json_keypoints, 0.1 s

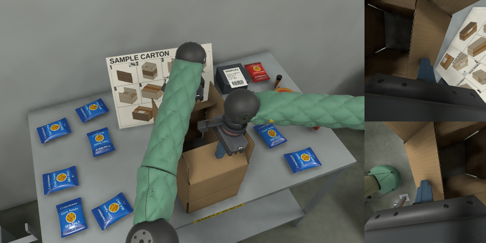R 814 75 284, 0 18 -98, 100 0 0, 0. L 1022 86 285, 0 0 -100, 100 0 0, 0. Base. Camera 396 385 1110, 55 -25 -80, -39 -92 2
{"right": {"points": [813.6, 54.0, 402.4, 803.8, 75.1, 284.3, 823.8, 75.0, 284.3]}, "left": {"points": [1021.3, 86.2, 404.8, 1031.8, 85.9, 284.8, 1011.8, 86.0, 284.7]}, "base": [0.0, 0.0, 0.000]}

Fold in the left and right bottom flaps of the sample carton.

{"right": {"points": [820.9, 54.2, 384.0, 810.9, 75.3, 265.8, 831.0, 75.3, 265.8]}, "left": {"points": [1015.4, 85.8, 386.2, 1025.3, 85.6, 266.2, 1005.2, 85.6, 266.2]}}
